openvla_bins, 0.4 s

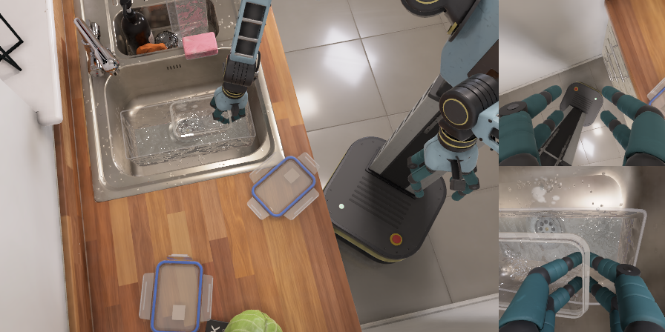R -66 -143 1225, -19 36 91, 96 -13 25, 0, tips 18 -5 130, 19 7 130, -19 7 131, -19 -5 130. L 358 37 840, 11 61 79, -98 -8 19, 49, tips 19 32 130, 19 -33 131, -19 -33 131, -19 33 131. Camera 1972, 0 -32 -95

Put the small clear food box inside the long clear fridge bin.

128 140 162 128 128 128 0 128 128 128 128 128 128 128 128 128 128 128 128 128 128 128 128 128 128 114 128 128 128 128 128 128 128 128 128 128 128 128
